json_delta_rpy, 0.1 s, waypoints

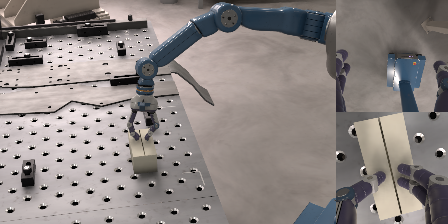R 635 -579 939, 30 11 -95, 56 -82 9, 17, tips 0 -18 145, 12 17 146, -12 16 146. L 659 226 1079, 0 0 -100, 0 -100 0, 126, tips 0 75 145, 12 -74 147, -12 -74 147. Camera 1899 465 1971, -70 -51 -50, -58 81 -2

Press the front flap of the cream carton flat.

{"right": {"position": {"x": 1.0, "y": -0.7, "z": -1.6}, "rotation": {"roll": -0.1, "pitch": -0.1, "yaw": 0.7}, "grip": 0.16, "thumb": {"thumb_x": 0.0, "thumb_y": -1.7, "thumb_z": 0.6}, "index": {"index_x": 0.0, "index_y": 1.4, "index_z": 0.3}, "middle": {"middle_x": 0.0, "middle_y": 2.5, "middle_z": 0.8}}, "left": {"position": {"x": 0.5, "y": -0.3, "z": -0.2}, "rotation": {"roll": 0.0, "pitch": -0.1, "yaw": 0.0}}}
